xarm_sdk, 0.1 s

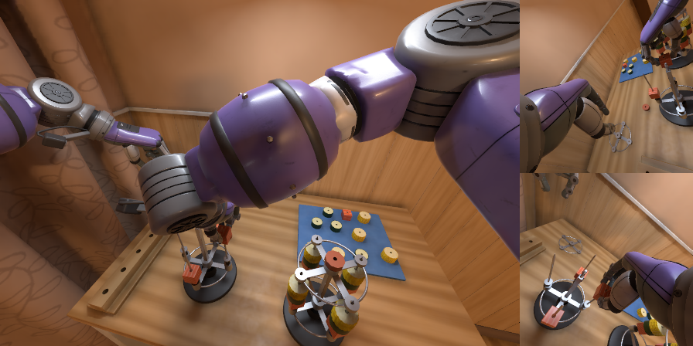R 376 81 202, 0 0 -100, 98 -21 0, 24, tips 15 28 124, 24 67 125, 6 67 125, -11 43 56. L 524 261 261, 13 -10 -99, -36 92 -14, 10, tips 15 -29 124, 15 -65 125, 7 -43 74, -10 -40 66. Base. Camera 113 0 535, 82 0 -57, 0 -100 0
right.set_servo_cartesian([375.6, 81.3, 202.4, -179.9, 0.3, 78.1])
right.set_gripper_position(209)
right.move_thumb(14.7, 28.3, 123.6)
right.move_index(23.8, 67.0, 125.1)
right.move_middle(6.3, 66.8, 124.9)
right.move_ring(-10.8, 43.3, 55.8)
left.set_servo_cartesian([524.1, 261.2, 261.3, -171.9, 4.9, -158.0])
left.set_gripper_position(85)
left.move_thumb(15.0, -29.4, 124.3)
left.move_index(15.2, -64.7, 125.5)
left.move_middle(6.5, -43.3, 74.0)
left.move_ring(-9.8, -40.3, 66.1)
base.move(0.0, 0.0, 0.0)

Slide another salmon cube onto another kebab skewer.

right.set_servo_cartesian([374.6, 81.3, 196.4, -179.9, 0.3, 78.2])
right.set_gripper_position(81)
right.move_thumb(15.3, 35.1, 122.0)
right.move_index(23.0, 64.1, 124.6)
right.move_middle(6.1, 62.6, 122.9)
left.move_thumb(15.1, -28.6, 125.0)
left.move_index(15.2, -64.8, 125.1)
left.move_middle(6.5, -43.4, 74.2)
left.move_ring(-9.9, -40.3, 65.5)
